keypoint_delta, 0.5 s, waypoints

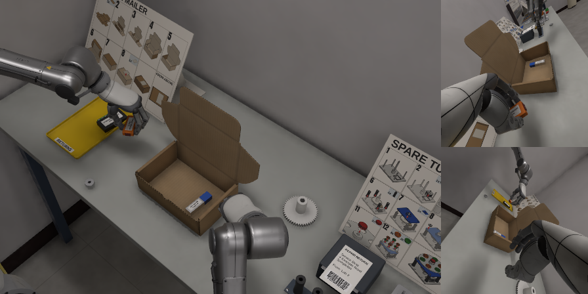R 36 1036 634, 10 96 25, -48 -17 86, 36, tips 14 25 134, 26 76 135, 7 77 135, -11 44 71. L -259 1081 986, 2 100 -1, -99 2 15, 27, tips 15 -27 134, 26 -70 136, 7 -70 135, -11 -46 61. Base. Camera 1202, 0 76 65, 100 0 0

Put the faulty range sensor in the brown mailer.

R501501499t500500500i500500500m500500500r500500500 L633502389518500492488500510t503479494i497512496m500509496r500500500 B500500500
